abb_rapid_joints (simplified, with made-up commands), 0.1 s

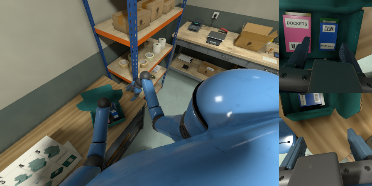R joints 15 16 98 33 -107 -88, 547 -218 189, 19 49 -85, 98 -12 15, 90. L joints -30 17 87 -4 -88 17, 538 -31 119, 27 -7 -96, -23 -97 1, 65. Torso joints 823. Base. Camera 93 -38 880, 51 -30 -81, -51 -86 0
T_ROB_R: MoveAbsJ [14.6,15.7,97.6,33.0,-106.5,-88.5], v10, fine, tool0;
T_ROB_R: g_MoveTo 90.1;
T_ROB_L: MoveAbsJ [-29.9,17.3,86.9,-3.9,-88.5,16.5], v10, fine, tool0;
T_ROB_L: g_MoveTo 65.2;
Set_torso [823.1];
Set_base [0.0,0.0,0.0];

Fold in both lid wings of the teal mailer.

T_ROB_R: MoveAbsJ [14.5,15.7,97.6,32.9,-106.4,-88.4], v10, fine, tool0;
T_ROB_L: MoveAbsJ [-24.6,14.7,91.0,1.7,-87.2,-1.2], v300, fine, tool0;
Set_base [0.0,0.1,0.0];
